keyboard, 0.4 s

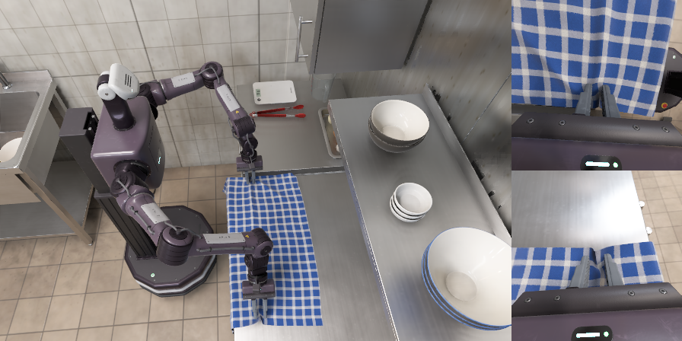R -4 1305 324, 5 72 -70, -100 0 -8, 23. L -43 1306 892, 3 96 -28, -100 0 -8, 15. Camera 2172, -1 81 59, 100 2 0

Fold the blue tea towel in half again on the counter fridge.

R> x16 L> x12
